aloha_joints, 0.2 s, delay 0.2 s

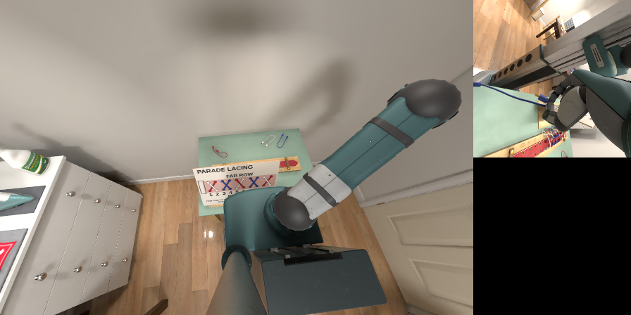R joints 58 45 106 74 153, 238 -278 243, 13 31 -94, -80 59 9, 0, tips 18 35 106, 20 48 107, 6 45 63. Torso joints 833. Base. Head -6 63. Camera 2 166 965, 45 -4 -89, -10 -100 0
[1.004, 0.793, 1.849, 1.293, 2.674, 0.00, 0.018, 0.035, 0.106, 0.020, 0.048, 0.107, 0.006, 0.045, 0.063, 0.833, 0.000, 0.000, 0.000, -0.098, 1.101]

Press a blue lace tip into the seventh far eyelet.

[0.907, 0.775, 1.906, 1.337, 2.504, 0.00, 0.019, 0.043, 0.103, 0.022, 0.040, 0.102, 0.006, 0.045, 0.063, 0.833, 0.000, 0.000, 0.000, -0.099, 1.100]
